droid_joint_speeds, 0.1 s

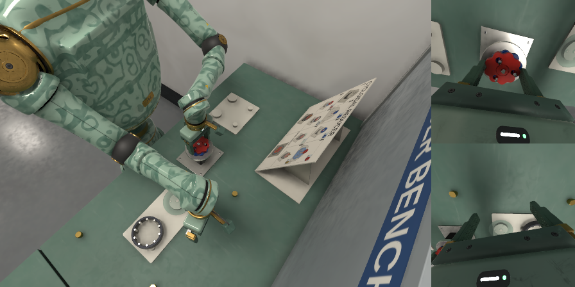R joints 30 -10 14 89 103 148 104, 473 -260 113, 0 0 -100, 0 -100 0, 110. L joints 51 9 -80 97 88 -118 -74, 339 -21 95, 1 0 -100, -27 -96 0, 73. Torso joints 437. Base. Camera 582 -405 806, -22 49 -84, 91 41 -1

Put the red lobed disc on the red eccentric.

[0.00, 0.00, 0.00, 0.00, 0.00, 0.00, 0.00, 0.00, 0.01, -0.01, 0.00, -0.03, 0.08, -0.02, 0.00, 0.21, 0.000, 0.000, 0.000, 0.00]
